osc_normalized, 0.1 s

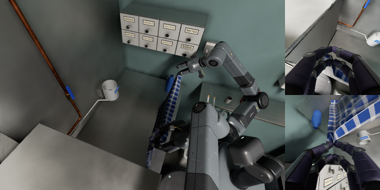R 391 -578 431, 62 -32 -72, 49 87 2, 0, tips 22 -5 176, 22 14 176, -22 6 177, -22 -6 177. L 392 -31 438, 68 20 -71, 37 -92 9, 0, tips 22 5 177, 22 -7 178, -22 -9 176, -22 10 177. Camera 364 235 1078, 22 -60 -77, -93 -36 1

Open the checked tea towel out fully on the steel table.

[0.058, 0.000, -0.096, 0.009, 0.024, 0.000, 1.00, 0.000, -0.035, 0.022, 0.000, 0.047, 0.031, 0.000, 0.047, 0.034, 0.000, -0.044, 0.034, 0.058, -0.002, -0.095, 0.026, -0.007, 0.004, 1.00, 0.000, 0.000, 0.000, 0.000, 0.000, 0.000, 0.000, 0.000, 0.000, 0.000, 0.000, 0.000]
